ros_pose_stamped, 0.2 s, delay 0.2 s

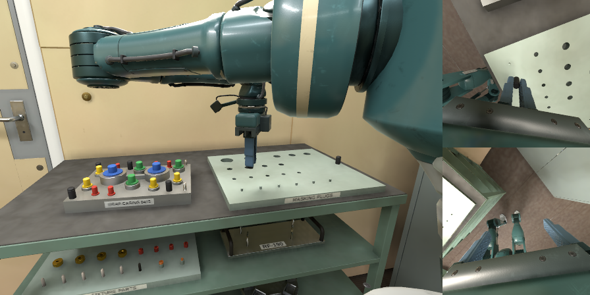R 341 -187 248, 0 0 -100, 0 -100 0, 110. L 267 331 95, 0 -1 -100, 100 -1 0, 13. Base. Camera -270 210 292, 90 33 -29, 34 -94 -1
right_pose: {position: {x: 0.3408, y: -0.1869, z: 0.2485}, orientation: {x: -1.000, y: 0.000, z: 0.000, w: 0.001}}
right_gripper: {position: 0.1100}
left_pose: {position: {x: 0.2674, y: 0.3312, z: 0.0949}, orientation: {x: 0.712, y: 0.703, z: -0.004, w: 0.004}}
left_gripper: {position: 0.0131}
base: {forward: 0.0000, left: 0.0000, turn_left: 0.000}

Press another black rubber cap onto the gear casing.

right_pose: {position: {x: 0.3407, y: -0.1870, z: 0.2484}, orientation: {x: -1.000, y: 0.000, z: 0.000, w: 0.000}}
left_pose: {position: {x: 0.2162, y: 0.4175, z: 0.0942}, orientation: {x: 0.712, y: 0.702, z: -0.002, w: -0.001}}
left_gripper: {position: 0.0108}
base: {forward: 0.0001, left: 0.0000, turn_left: 0.000}
